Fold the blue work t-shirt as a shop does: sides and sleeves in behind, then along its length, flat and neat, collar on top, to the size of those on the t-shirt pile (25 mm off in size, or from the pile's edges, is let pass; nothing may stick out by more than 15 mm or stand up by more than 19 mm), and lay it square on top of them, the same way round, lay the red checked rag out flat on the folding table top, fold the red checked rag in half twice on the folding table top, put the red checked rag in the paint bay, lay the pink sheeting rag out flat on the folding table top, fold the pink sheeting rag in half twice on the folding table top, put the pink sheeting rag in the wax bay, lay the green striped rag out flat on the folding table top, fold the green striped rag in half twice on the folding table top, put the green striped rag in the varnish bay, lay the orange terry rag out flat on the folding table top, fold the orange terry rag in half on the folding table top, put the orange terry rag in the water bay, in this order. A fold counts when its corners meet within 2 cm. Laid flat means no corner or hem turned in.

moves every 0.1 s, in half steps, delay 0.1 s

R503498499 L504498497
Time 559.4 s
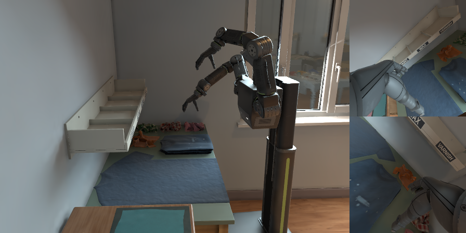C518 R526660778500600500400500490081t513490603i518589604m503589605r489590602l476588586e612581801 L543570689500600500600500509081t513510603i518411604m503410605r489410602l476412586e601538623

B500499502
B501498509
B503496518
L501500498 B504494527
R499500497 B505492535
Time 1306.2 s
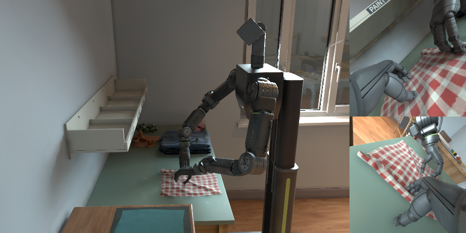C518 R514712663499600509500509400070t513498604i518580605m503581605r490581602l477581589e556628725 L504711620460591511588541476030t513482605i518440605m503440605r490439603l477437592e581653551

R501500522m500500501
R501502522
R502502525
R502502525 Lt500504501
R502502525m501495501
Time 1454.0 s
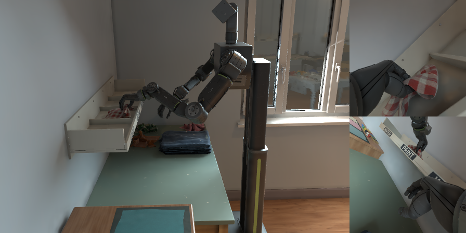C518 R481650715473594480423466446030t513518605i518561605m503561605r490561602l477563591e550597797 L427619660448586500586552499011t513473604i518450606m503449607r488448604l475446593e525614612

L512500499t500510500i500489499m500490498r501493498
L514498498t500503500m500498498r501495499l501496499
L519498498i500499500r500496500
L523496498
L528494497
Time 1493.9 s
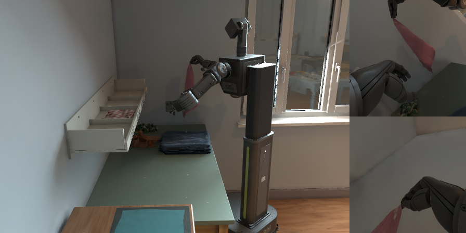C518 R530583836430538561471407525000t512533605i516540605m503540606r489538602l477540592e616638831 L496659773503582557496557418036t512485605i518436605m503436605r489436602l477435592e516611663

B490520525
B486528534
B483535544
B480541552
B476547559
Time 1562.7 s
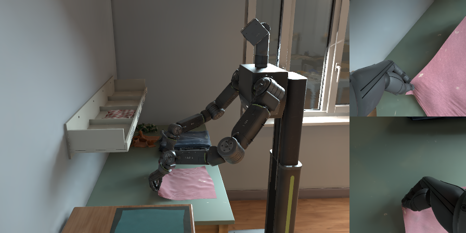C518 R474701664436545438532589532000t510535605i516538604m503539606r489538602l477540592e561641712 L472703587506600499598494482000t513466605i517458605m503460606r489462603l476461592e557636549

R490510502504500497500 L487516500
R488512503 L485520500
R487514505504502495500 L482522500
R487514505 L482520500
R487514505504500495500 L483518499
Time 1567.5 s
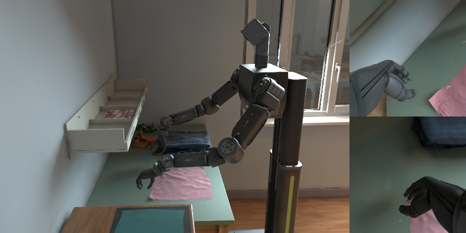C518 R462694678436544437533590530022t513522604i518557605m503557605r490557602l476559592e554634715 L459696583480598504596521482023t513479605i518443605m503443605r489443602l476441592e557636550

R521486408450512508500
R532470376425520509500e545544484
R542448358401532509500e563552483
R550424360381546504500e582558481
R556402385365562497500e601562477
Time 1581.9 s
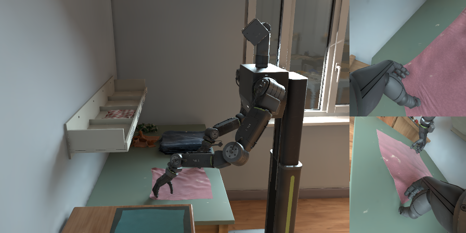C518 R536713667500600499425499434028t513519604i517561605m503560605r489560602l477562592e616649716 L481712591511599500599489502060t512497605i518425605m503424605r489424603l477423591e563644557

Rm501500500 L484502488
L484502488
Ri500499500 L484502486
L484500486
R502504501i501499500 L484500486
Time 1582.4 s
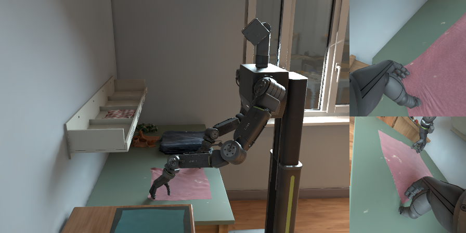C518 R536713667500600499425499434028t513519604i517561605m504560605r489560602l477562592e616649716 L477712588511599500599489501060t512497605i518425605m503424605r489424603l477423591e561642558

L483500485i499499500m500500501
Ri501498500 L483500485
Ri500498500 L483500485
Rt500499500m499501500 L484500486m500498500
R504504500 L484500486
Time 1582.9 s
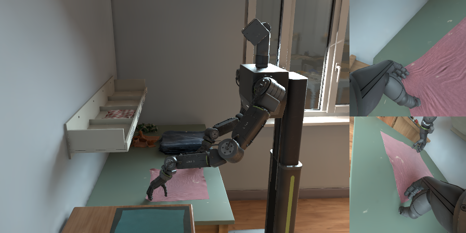C518 R536713667500600499424499434028t513519604i518560605m504559605r489560602l477562592e616649716 L474712586511599500599489501059t512497605i517425605m504426605r489424603l477423591e558640559

L484500486
L485500489m499497501
L493500492i500499500
Lm499497500
Ri500497499
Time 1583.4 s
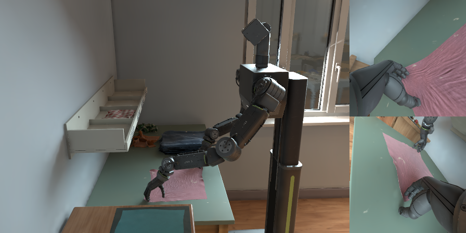C518 R536713667500600499424499434029t513519604i518560605m503560605r489560602l477562592e616649716 L471712584511599500599489501060t512497605i517424606m503425605r489424603l477423591e556639560

Rm501500500 Lm499496500
hold
Ri500498500
Ri500501500m500499500 Lm500497500
Ri500502501m500499501 L501498498
L499488497i501500499
L497474496
L497464496m500500501
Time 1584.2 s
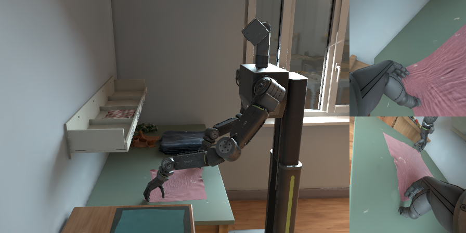C518 R536713667500600499425499434028t513519604i518558605m504560605r489560602l477562592e616649716 L471711583511599500599489502062t512497605i518425605m503422605r489424603l477423591e556639559

R504506502i500502500m500499500 L497460496i500500501m500502500
L499472497
R504504502i500503500
Lm500501500
hold
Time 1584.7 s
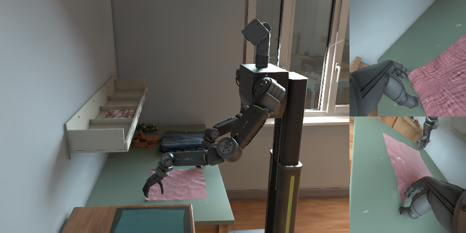C518 R536713667500600499425500434028t513519604i518559605m504559605r489560602l477562592e616649716 L470706583511599500599489502061t512497605i518424606m503424605r489424603l477423591e556638556

Ri500502501
hold
R504496502m499500501
R504486500
R503472499
R504458497i500499500
R504462497m501500499
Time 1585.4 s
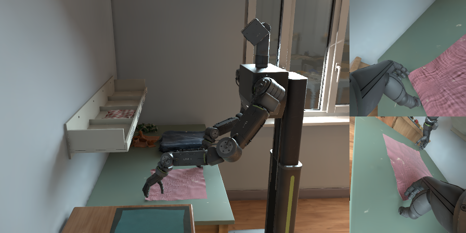C518 R537711667500600499424500434029t513519604i517561606m503560606r489560602l477562592e617648717 L470706583511599500599489502060t512497605i518424606m503424605r489424603l477423591e556638556

R503476499
hold
hold
hold
L511496501501504503500t500497500i500501500m500503500r500502500l500506501
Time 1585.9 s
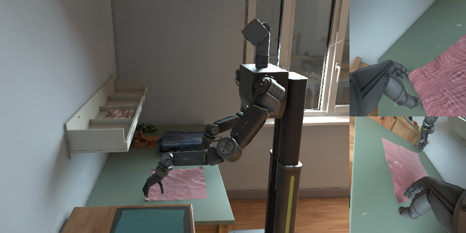C518 R537707667500600500424500434029t513519604i517560606m504560605r489560602l477562592e617648718 L470706583511599500599489502060t512497605i518424606m503424605r489424603l477423591e556638556

L522494501501508503500t500492500i500507500m500509500r500508500l500512501
L541490502502514505500t500489500i500510500m500512500r500511500l500514501
L559488501502520505500t500489500i500510500m500512500r500511499
L579486501501526507500t500490500i500510500m500505500r500505499
L594486502501532507500t500497500i500506500m500505500r500505500
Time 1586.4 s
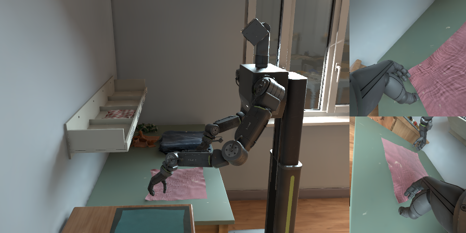C518 R537707667500600500424500434029t513519604i517560606m504560605r489560602l477562592e617648718 L478704583507600499599493491035t512485605i518436606m503438605r489437602l477437592e564641548

L604488504501536507500t500497500i500504500
L608490506502536505500t500498499i500503499
L608496506503536504500t501492499i499505499m500503500
L609498507503536504500t500499500i500501500m500501500e559478435
L607502508503536504500i500499500m500499500
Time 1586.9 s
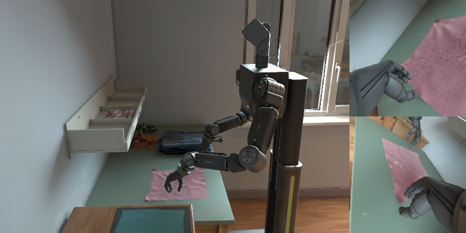C518 R537707667500600500424500434029t513519604i517560606m504560605r489560602l477562592e617648718 L501702585502600499593498464025t513479604i518442605m503442605r489440602l477438592e579640534

L605504511503536504500m500499500
L605510511504534502500t500501500m500499500
L603514511502534501500
L596516507502532501500
L583516506500528500500
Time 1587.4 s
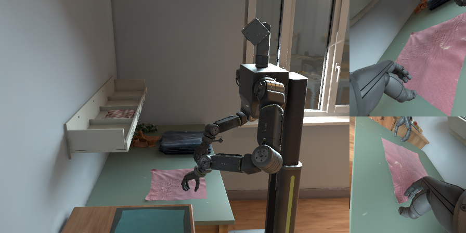C518 R537707667500600500424500434029t513519604i517560606m504560605r489560602l477562592e617648718 L522705587499600500582500443028t513481604i518441605m503440605r489440602l477438592e590635524

L565514504501520498500
L547510504501514498500
L528506502
L514502502500504500500
hold
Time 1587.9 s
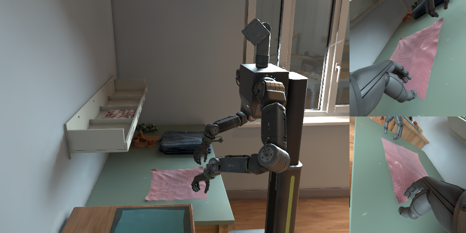C518 R537707667500600500424500434029t513519604i517560606m504560605r489560602l477562592e617648718 L529706588500600500578500437028t513481604i518441605m503440605r489440602l477438592e593633522

hold
hold
R498506495 L506510505
R495516491502500501500 L510520507
R496526489 L510530507
R499532493 L507532503
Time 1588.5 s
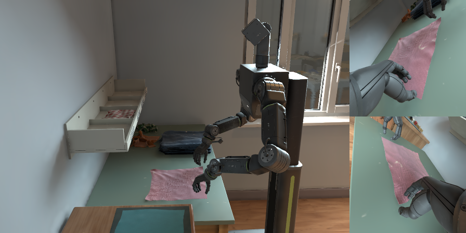C518 R536709666500600500424500434029t513519604i517560606m504560605r489560602l477562592e616649716 L530709589500600500577500437028t513481604i518441605m503440605r489440602l477438592e594634523

R502524496 L504524502
L502514501
R502504501 L502504501
hold
hold
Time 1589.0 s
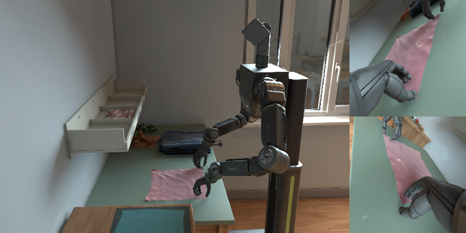C518 R536712665500600500424500434029t513519604i517560606m504560605r489560602l477562592e616649715 L530712589500600500577500437028t513481604i518441605m503440605r489440602l477438592e594636524

hold
R502500501 L502500501
R502502501 L502502501
R502504501 L502504501
R502506501 L502506501
R502506501 L502506501
R502506501 L502506501
R502506501 L503506499
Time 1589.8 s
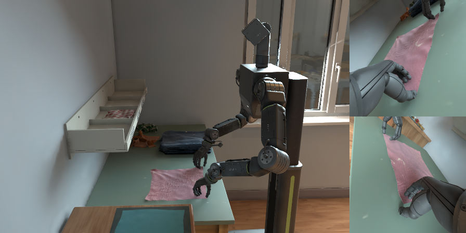C518 R536713665500600500424500434028t513519604i517560606m504560605r489560602l477562592e615649715 L530713589500600500577500437028t513481604i518441605m503441605r489440602l477438592e594636525

Ri500500499
hold
L500506500
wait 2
R500504500t500502500i500499500m500498500r500497500l500498500 Lt500498500i500502500m500502500r500504500l500502500
R497504496t500504500i500497500m500496500r500495500l500496500 L499506502t500496500i500504500m500505500r500506500l500504500
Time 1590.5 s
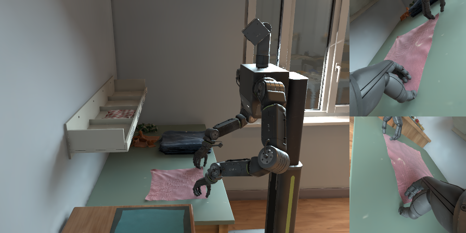C518 R536713665500600500424500434028t513519604i517560605m504559605r489559602l477561592e615649715 L530713589500600500577500437027t512481604i518441605m503441605r489441602l477439592e594636525

R494504495r500495500 L496504503i500504500
R492504494t500505500i500497500m500496500r500495500l500496500 L496504505i500504500m500505500r500506500l500504500
R490504493t500506500i500497501m500496501r500495500l500495500 L493504506t500496500i500504500m500505500r500506500l500505500
R489504490i500497501m500496501r500495500l500495500 L493504506t500496500i500504500m500505500r500506500l500505500
R491504491t500507499i500497500m500496500r500495500l500494500 L493504506t500495500i500504500m500505500r500506500l500506500
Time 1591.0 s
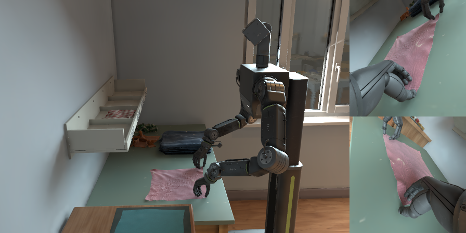C518 R534713664500600501424500434018t512522605i517553605m504552605r489551602l477553592e614650714 L529713590500600500577500437017t512478604i518448605m503449605r489451603l477446592e593637526

R493506492t500506499i500496500m500495500r500495500l500494500 Lt501495500i500504500m500505500r500506500l500506500
R495504496t500506499i500496500m500495500r500495500l500494500 Lt501495500i500504500m500505500r500506500l500506500
Rt500505500r500495500l500494500 Lt501495500i500505500m500505500r500506499l500506500
R500504500t500505500i500497500m500496500r500495500l500494500 Lt500494500i500505500m500505500r500506499l500506500
Rt500504500i500497500m500496500r500495500l500494500 Lt500494500i500505500m500505500r500505500l500506499
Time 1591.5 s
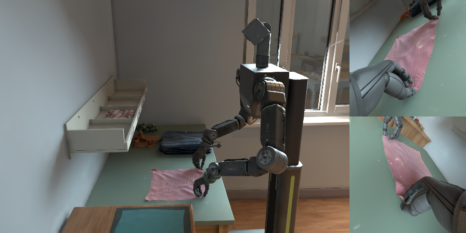C518 R534713663500600500424500434006t512528605i517547605m504545605r489543602l477544592e613651713 L529713590500600500577500437005t512473605i518454605m503456606r489460602l477455592e593637526

R502506501t500505500i500497500m500496500r500494500l500494499 Lt500493500i500505500m500506500l500506499
Rt500506500i500497500m500495500 Lt500493500i500505500m500506500
Rt500506500i500497501m500495500 Lt501493500i500505499
Rt500508499i500496500m500495500 Lt501492499i500504498
Rt500509499i500495499 Li499500500
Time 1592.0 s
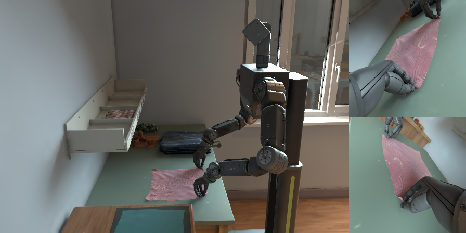C518 R534713663500600501424500434000t512529606i517544606m504541606r489538602l477539591e613651713 L529713590500600500577500437000t512469606i518460605m503460606r489462602l477460591e593637526

Ri500497499m500499499 Lt501489496i499502499m501504498
Rt501512496i500495498m500497498 Lt502484494i499505498m501505497
Rt501518494i500492497m500495497 Lt502482493i499508497m501506497
Rt502520492i499491496m500493497
Ri499491497
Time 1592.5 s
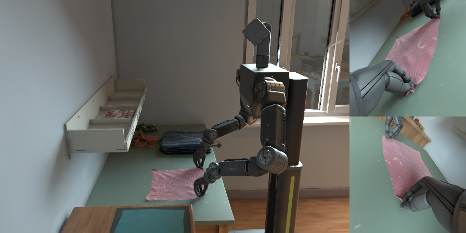C518 R534713663500600501424500434000t512530606i518542605m502541606r489538602l477539591e613651713 L529713590500600500577500437000t512464604i517458605m503462605r489462603l477460591e593637526

hold
R500506500
R500504500 L498500499
R500500500498502499500 L498496499500498500500
R500492500498504499500 L498490499500496500500
R500486500500506500500 L500482500500494500500
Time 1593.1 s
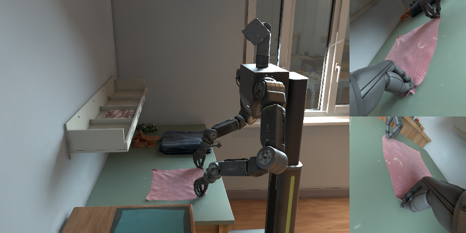C518 R534713663501600500424501435000t512530606i518541605m502540606r489538602l477539591e613651713 L529713590500600500578500437000t512464604i517458605m504462605r489462603l477460591e593637526

R500476500500506500500 L500474500500494500500
R500472500500506500500 L503472499501494498500
R499472502500506500500 L501472498500494500500
R499478502500506500500 L500476500500494500500
R499484502 L500482500
